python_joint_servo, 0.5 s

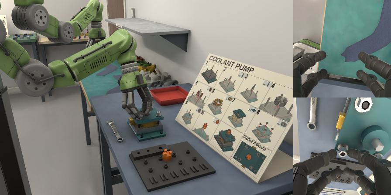R joints -26 -11 33 86 108 134 118, 458 -114 97, 19 -32 -93, 85 53 -1, 17, tips 18 -16 146, 18 17 146, -18 9 144, -18 -9 144. L joints 59 -9 61 62 117 151 -99, 296 561 170, 0 0 -100, 92 39 0, 55, tips 19 35 146, 18 -36 146, -18 -35 147, -18 35 146. Torso joints 847. Base. Camera 369 -899 481, 13 92 -38, 99 -14 -1
right.servo_j([-0.459, -0.189, 0.580, 1.509, 1.878, 2.338, 2.052])
right.gripper.move(0.017)
right.move_thumb(0.018, -0.016, 0.146)
right.move_index(0.018, 0.017, 0.146)
right.move_middle(-0.018, 0.009, 0.144)
right.move_ring(-0.018, -0.009, 0.144)
left.servo_j([1.037, -0.165, 1.070, 1.084, 2.048, 2.636, -1.734])
left.gripper.move(0.055)
left.move_thumb(0.019, 0.035, 0.146)
left.move_index(0.018, -0.036, 0.146)
left.move_middle(-0.018, -0.035, 0.147)
left.move_ring(-0.018, 0.035, 0.146)
torso.move(0.847)
base.move(0.000, 0.000, 0.000)

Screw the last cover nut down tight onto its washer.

right.servo_j([-0.292, -0.375, 0.571, 1.729, 2.469, 1.885, 1.147])
right.gripper.move(0.018)
right.move_thumb(0.018, -0.017, 0.146)
right.move_middle(-0.018, 0.016, 0.146)
right.move_ring(-0.018, -0.016, 0.146)
left.servo_j([1.036, -0.161, 1.066, 1.083, 2.050, 2.634, -1.731])
